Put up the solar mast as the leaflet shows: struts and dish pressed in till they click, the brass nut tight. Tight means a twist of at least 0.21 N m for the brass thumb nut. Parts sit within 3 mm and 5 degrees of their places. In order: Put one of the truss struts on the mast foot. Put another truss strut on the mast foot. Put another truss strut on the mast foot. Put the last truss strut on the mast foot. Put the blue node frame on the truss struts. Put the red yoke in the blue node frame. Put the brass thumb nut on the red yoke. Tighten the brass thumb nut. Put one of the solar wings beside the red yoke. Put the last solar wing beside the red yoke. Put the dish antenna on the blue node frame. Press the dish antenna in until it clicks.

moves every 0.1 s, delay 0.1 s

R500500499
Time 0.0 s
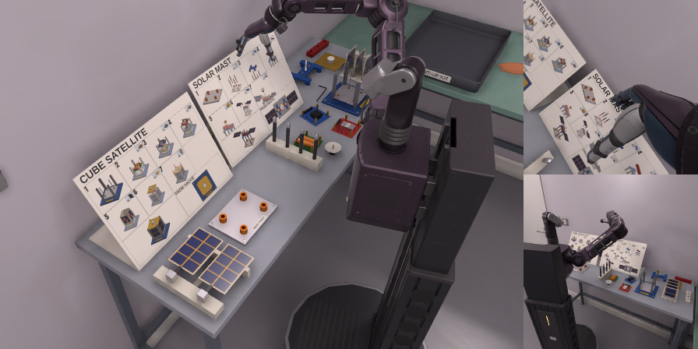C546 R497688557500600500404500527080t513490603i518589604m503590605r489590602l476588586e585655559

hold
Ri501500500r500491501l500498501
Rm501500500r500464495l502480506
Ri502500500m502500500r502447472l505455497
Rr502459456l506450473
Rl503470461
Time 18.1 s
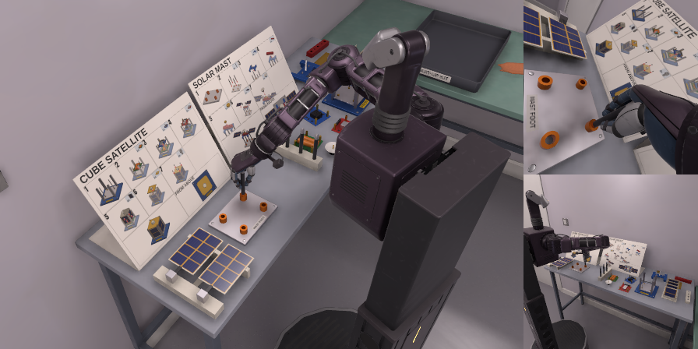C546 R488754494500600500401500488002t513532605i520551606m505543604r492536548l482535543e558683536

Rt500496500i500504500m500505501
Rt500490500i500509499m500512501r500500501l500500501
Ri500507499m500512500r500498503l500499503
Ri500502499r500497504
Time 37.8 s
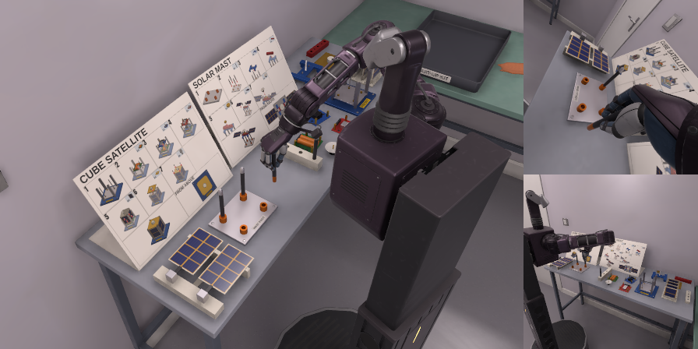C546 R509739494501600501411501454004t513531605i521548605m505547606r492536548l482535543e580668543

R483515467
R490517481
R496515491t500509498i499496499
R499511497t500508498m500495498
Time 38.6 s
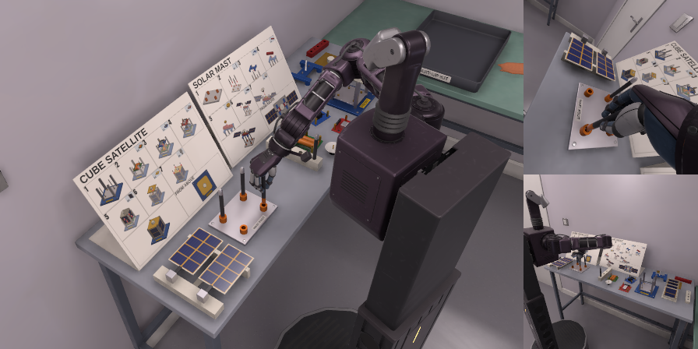C546 R503746483500600500411500455004t513530605i521548605m506547606r492535548l482535544e567680540

R499503499501500499500
R499507499502500499500
R499509499
R500508499
R500507499
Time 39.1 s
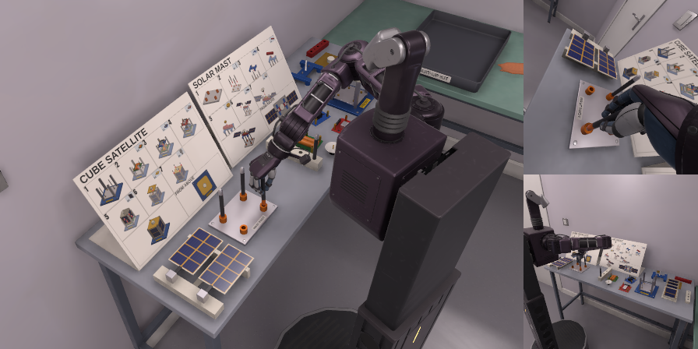C546 R502749483501600501411501455004t513530605i521548605m506547606r492535548l482535544e566681539

R500506499
hold
hold
hold
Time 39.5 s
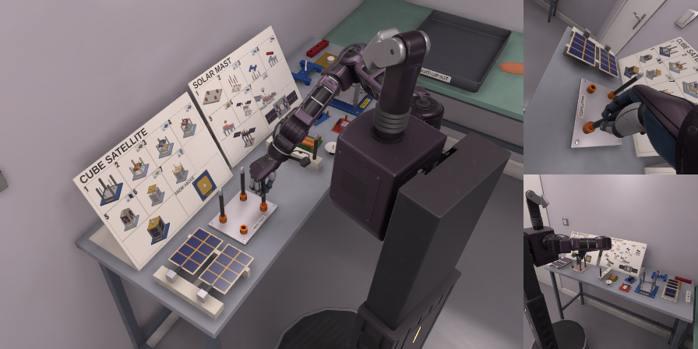C546 R502751483501600501411501455004t513530605i521548605m506547606r492535548l482535544e566683539

R500507499
R500513499499500501500
R500516499
R500514499
R500515499t500509497
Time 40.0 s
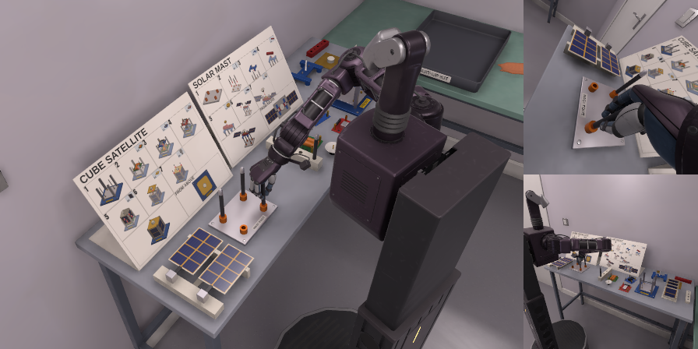C546 R502754483500600500411500455004t513531605i520548605m505547606r492535548l482535544e566686539

R500515498t500511497
R500514499t501512496i499496499m500495498
Rr499501499l500500499
R500513500499500498500
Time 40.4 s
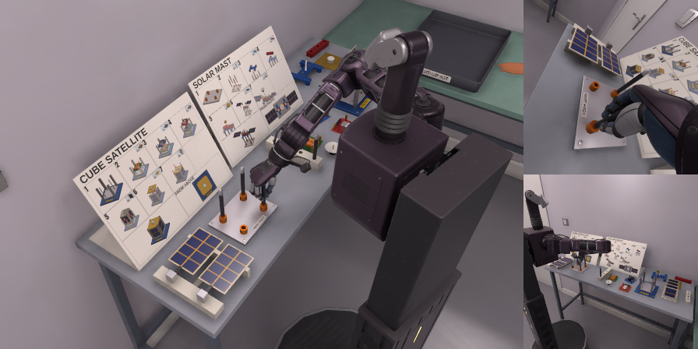C546 R502756483498600501411499455004t513529605i520546605m505545605r491536548l481535544e566688538

hold
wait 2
R501507500
R501501500
R500498500
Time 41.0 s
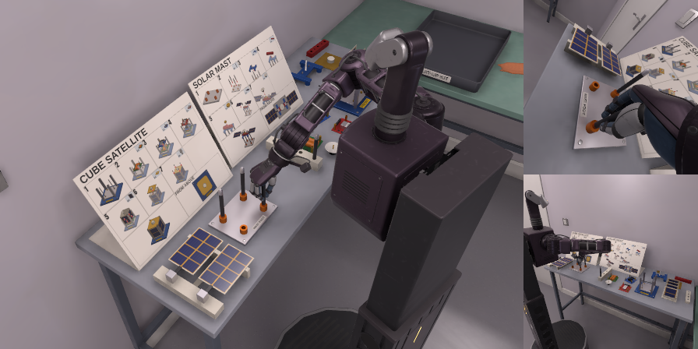C546 R502755483499600501411499455004t513530605i520547605m506546605r491536548l481535543e566688539

R500495499
hold
R500496499
hold
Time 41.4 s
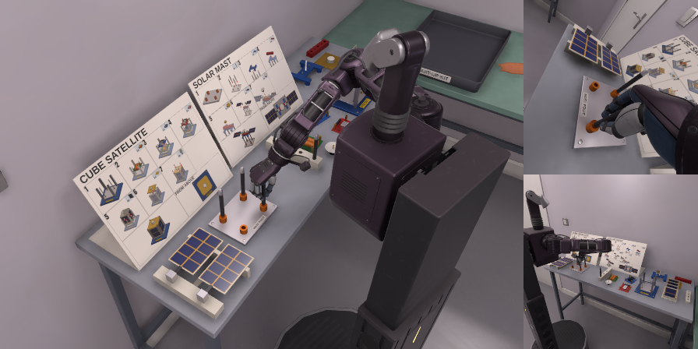C546 R502755483500600501411500455004t513530605i520548606m506546606r491536548l481535543e567687539

hold
Rt500506499i499497499m499497499
R500496499t500499500i500499500m500499500
Rt500498500i500502500m500502500
Rt500496499i500504499m500504499
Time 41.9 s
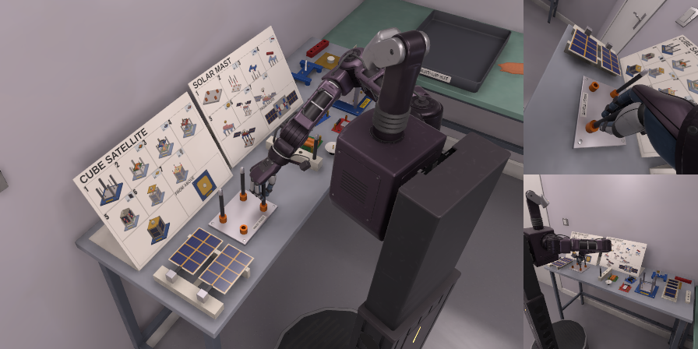C546 R502754483500600500411500455005t513529605i521548606m505547606r491536548l481535543e567686539

Rt500490499i501510499m500512499r500500501l500500501
Rt500492499i499510499l501499503
Rt500496500i499505500m500506500r501498504l500499502
Rr500499503l501499504
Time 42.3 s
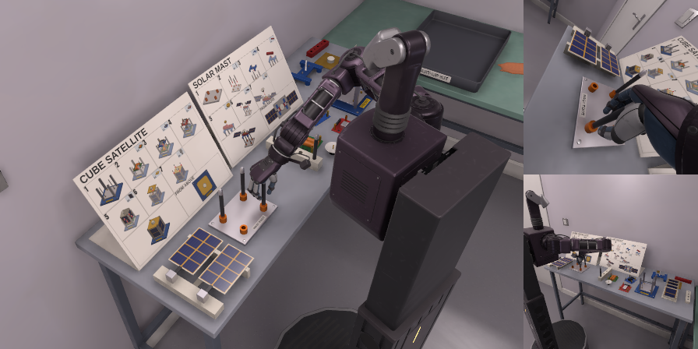C546 R502754483500600500411500455023t513521604i521557605m506557605r491536548l481534544e567686539

Rr500499505
R500501498i500499500r500499504
Rl500500501
Rl500500501
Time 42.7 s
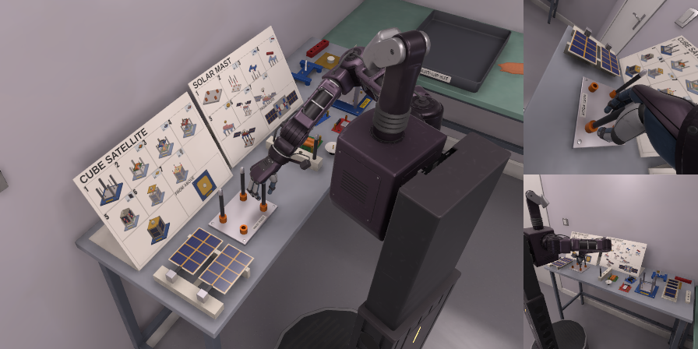C546 R503754483500600500411500455024t513521605i520558605m506558605r492534554l482533548e567686539

Rr500500501l500500501
Rl500500501
hold
R499491499
R499474499
R500457499e500464503
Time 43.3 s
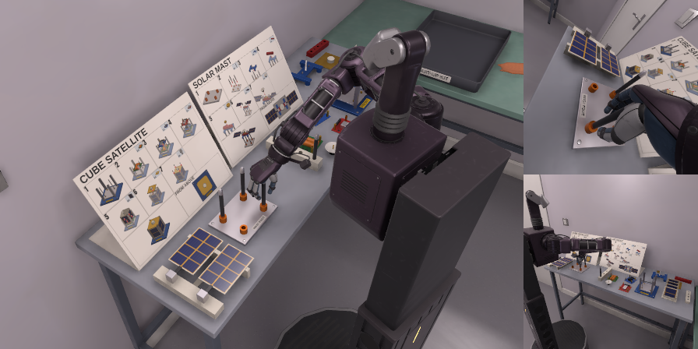C546 R502752483500600500411500455024t513521605i520558605m506558605r492534555l482533550e567685539

R500446499
R506446506500502500500t499499500i500501500m500501500
R516455517500504500500
R527468530500507500500t500499500
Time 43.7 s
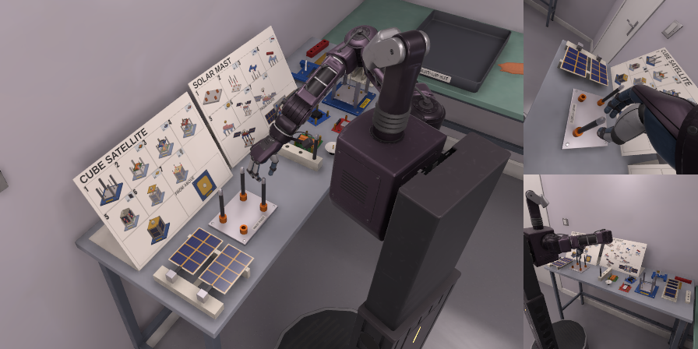C546 R504733485500600500410500456025t513521605i520558605m506558605r492534555l482533550e568671540

R535482539500508500500e559482506
R538492543500509499500
R539497544500509499500
R538497544500510499500
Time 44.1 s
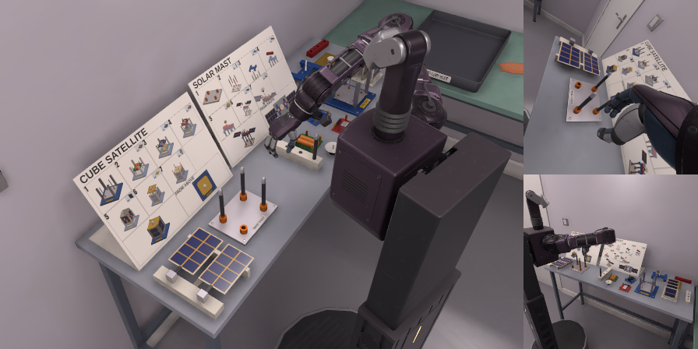C546 R517726500500600500406500466026t513520605i520559605m506559605r492534555l482533550e589663543

R539498544500510499500
R538498544501510499500
R538499544501510499500e556508482
R535504540500509499500e546510482
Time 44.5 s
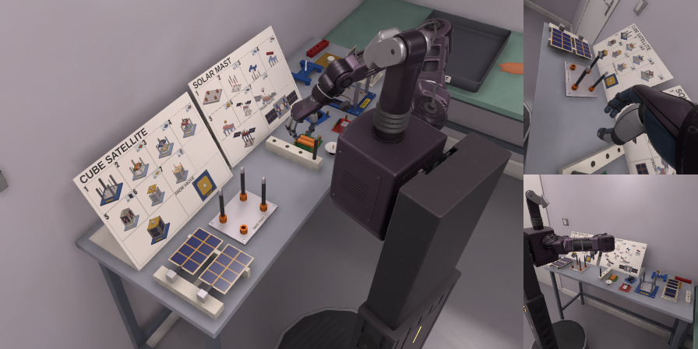C546 R531725517500600500402500479026t513520605i520559605m506559605r492534555l482533550e614665539

R530512535500507500500
R521518524500505499500
R511519513
R503515504501501499500
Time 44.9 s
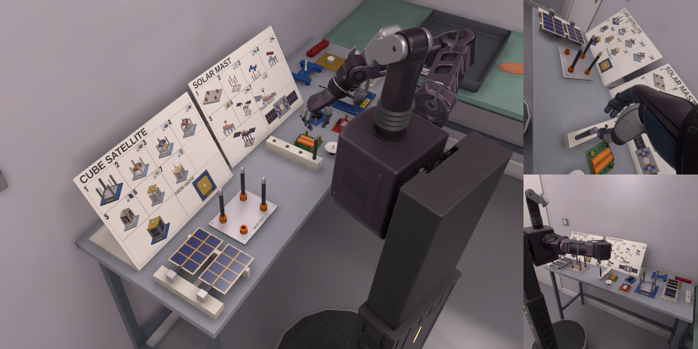C546 R542730529500600499401500487026t513520605i520559605m506559605r492534555l482533550e628669533

R500511500
R499505499
hold
R499500499
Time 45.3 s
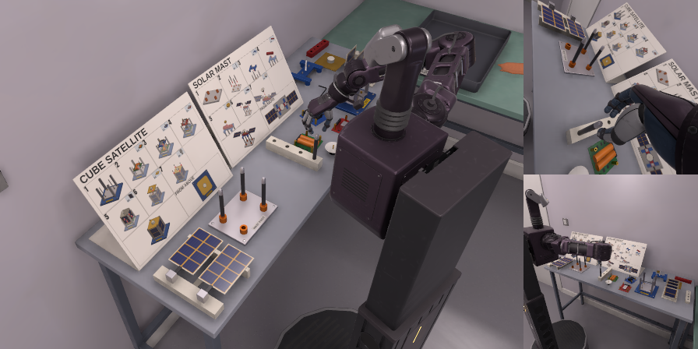C546 R542733530500600500401500488026t513520605i520559605m506559605r492534555l482533550e628670533

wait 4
R499499499
hold
hold
hold
R499515499
R499531499
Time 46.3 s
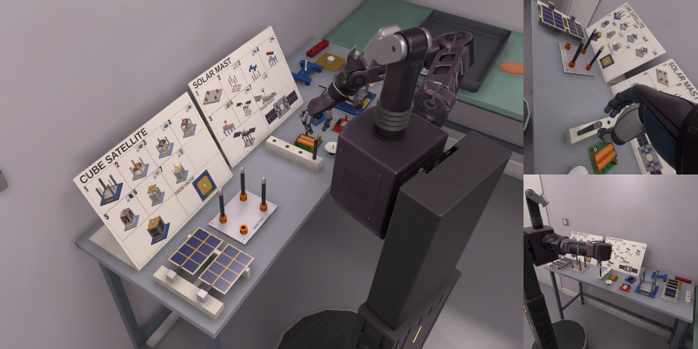C546 R542734530500600500401500488026t513520605i520559605m506559605r492534555l482533550e628670533

R500542499
R500543500e491518504
R500536499
R500528499t500506500i500496500m500495500
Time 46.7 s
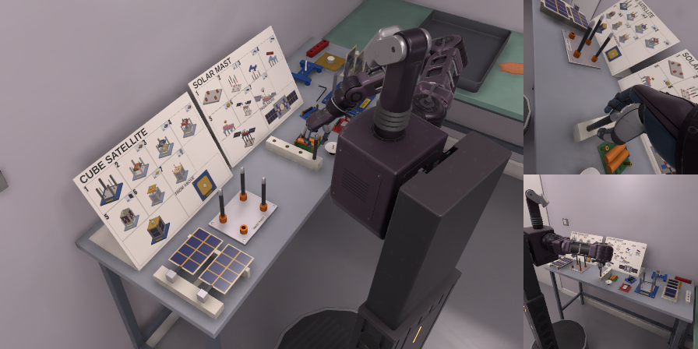C546 R542749530500600500401500488026t513520605i520559605m506559605r492534555l482533550e625674535

R499516499
R499508498t500505500i500496500m500494500
Rt500505500i500496500m500494500
Rt500505500i500496500m500494500
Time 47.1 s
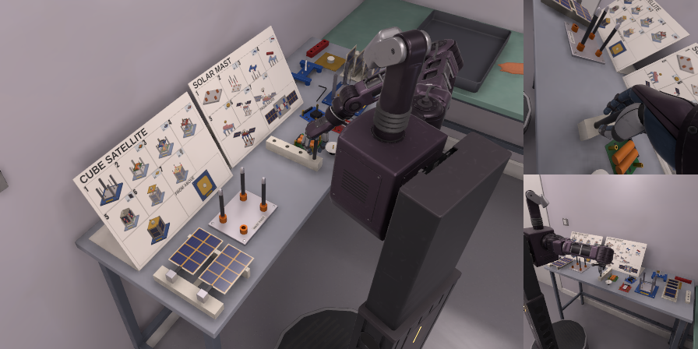C546 R542755530500600500401500488015t513526605i520554605m506553606r492534555l482533550e622678536

Rt500505500i500495500m500494500
Rt500505500i500495500m500494500
Rt500500499i500495500m500499499
Ri500495500
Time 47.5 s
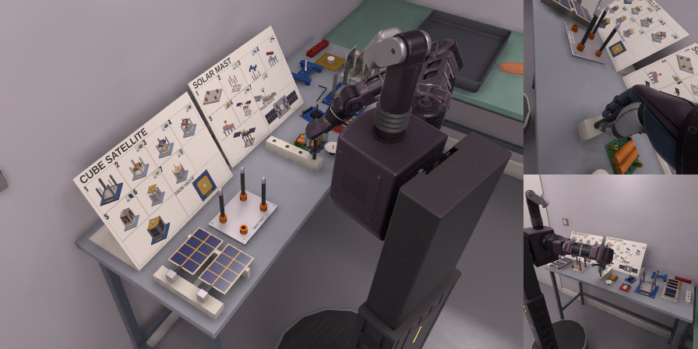C546 R542755530500600500401500488006t513529605i520549605m506547606r492534555l482533550e622678536

Rt500507498i499499499m499496498
Rt501513497i499498499m499493498r500500498l501500499
Rt501511498i499499499m500495499l501500498
R500490499t501509498i499497499r500500497
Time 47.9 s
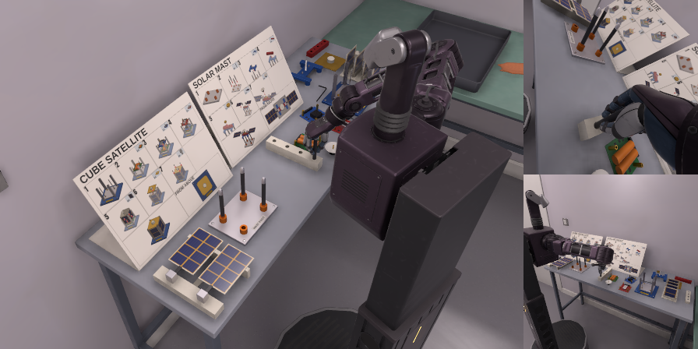C546 R542755530500600500401500488004t513530605i520548606m505547606r492534554l482533549e622678536

R500474499t500508498m500495498l500500498
R499457499r500500498l500500498
R498446498
R496442494t500509497i499496498m499494497r500500498l500501498
